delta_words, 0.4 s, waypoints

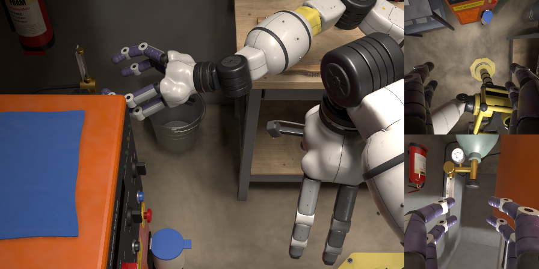R -235 1085 985, -94 27 18, -16 10 -98, 91, tips 30 -58 234, 29 59 234, -29 58 235, -29 -57 234. L 217 854 492, 0 100 0, 20 0 98, 202, tips 29 117 235, 29 -117 234, -29 -117 234, -29 117 234. Camera 2169, 0 80 60, 100 0 0

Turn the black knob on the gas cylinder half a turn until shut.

done
